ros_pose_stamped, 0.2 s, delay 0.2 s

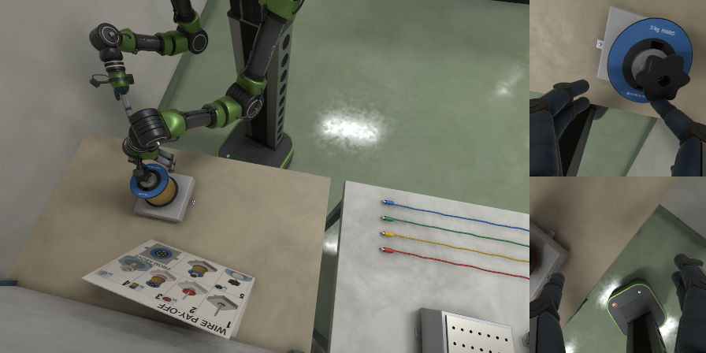R 473 -238 1065, 34 -6 -94, -45 -88 -11, 126, tips 0 -75 146, 12 74 147, -12 74 147. L 603 48 1097, 0 -1 -100, 49 -87 1, 73, tips 0 48 145, 12 -42 146, -12 -42 146. Base. Camera 718 540 1836, -33 -22 -92, -52 85 -1
right_pose: {position: {x: 0.4731, y: -0.2377, z: 1.0651}, orientation: {x: -0.955, y: 0.241, z: -0.174, w: 0.015}}
right_gripper: {position: 0.1261}
right_thumb: {thumb_x: 0.0000, thumb_y: -0.0749, thumb_z: 0.1456}
right_index: {index_x: 0.0115, index_y: 0.0737, index_z: 0.1467}
right_middle: {middle_x: -0.0115, middle_y: 0.0737, middle_z: 0.1467}
left_pose: {position: {x: 0.6028, y: 0.0480, z: 1.0969}, orientation: {x: 0.968, y: 0.251, z: -0.001, w: 0.004}}
left_gripper: {position: 0.0730}
left_thumb: {thumb_x: 0.0000, thumb_y: 0.0482, thumb_z: 0.1450}
left_index: {index_x: 0.0115, index_y: -0.0418, index_z: 0.1464}
left_middle: {middle_x: -0.0115, middle_y: -0.0419, middle_z: 0.1465}
base: {forward: 0.0000, left: 0.0000, turn_left: 0.000}

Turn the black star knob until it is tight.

right_pose: {position: {x: 0.4737, y: -0.2353, z: 1.0653}, orientation: {x: -0.955, y: 0.240, z: -0.174, w: 0.013}}
right_thumb: {thumb_x: 0.0000, thumb_y: -0.0748, thumb_z: 0.1456}
right_index: {index_x: 0.0115, index_y: 0.0736, index_z: 0.1468}
right_middle: {middle_x: -0.0115, middle_y: 0.0736, middle_z: 0.1468}
left_pose: {position: {x: 0.6358, y: 0.0855, z: 1.0956}, orientation: {x: 0.967, y: 0.255, z: -0.001, w: 0.002}}
left_gripper: {position: 0.0649}
left_thumb: {thumb_x: 0.0000, thumb_y: 0.0395, thumb_z: 0.1457}
left_index: {index_x: 0.0115, index_y: -0.0421, index_z: 0.1464}
left_middle: {middle_x: -0.0115, middle_y: -0.0429, middle_z: 0.1464}
base: {forward: -0.0003, left: 0.0002, turn_left: 0.001}
